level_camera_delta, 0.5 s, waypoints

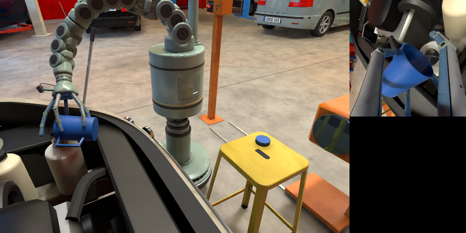R -426 477 726, 18 73 -66, 16 64 75, 115, tips 0 -45 198, 95 -31 192, 34 47 199, -52 71 194, -79 -26 194. Camera 1271, -1 51 86, 100 2 0

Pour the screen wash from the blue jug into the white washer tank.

R499499500500500498485t500523496i500500500m488484499r511485503l506505501
